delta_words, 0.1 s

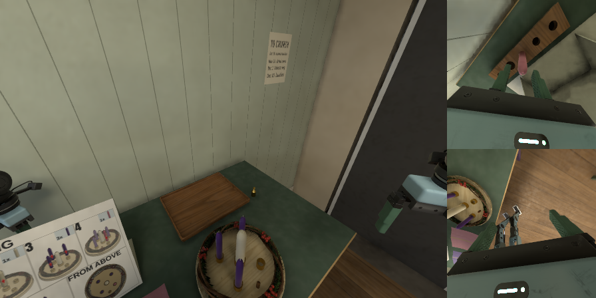R 391 310 212, 0 100 0, 95 0 -30, 110. L -626 499 335, 0 100 -1, 93 0 -36, 44. Base. Head 0 29. Camera 662, 0 48 88, 100 0 0

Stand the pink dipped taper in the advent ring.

R right 0 L down 24 tipaway 0 B500500500 E500499
